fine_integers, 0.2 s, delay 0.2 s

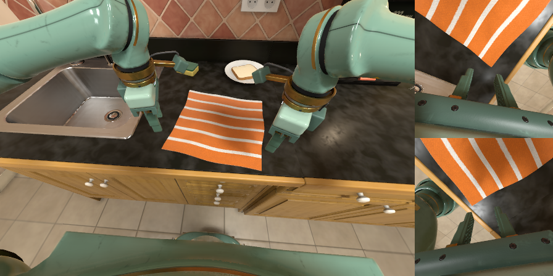R 372 -143 98, 0 -1 -100, 88 -47 0, 40. L 412 155 102, 0 0 -100, -97 -24 0, 41. Camera 166 5 382, 58 4 -82, 7 -100 0
37233,-14265,9822,26904,16142,-60,4023,41218,15536,10166,-24672,19380,6,4061

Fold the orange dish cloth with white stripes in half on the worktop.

34605,-12856,5070,24053,20202,-49,3623,39234,14836,5251,-20568,23684,-3,3561
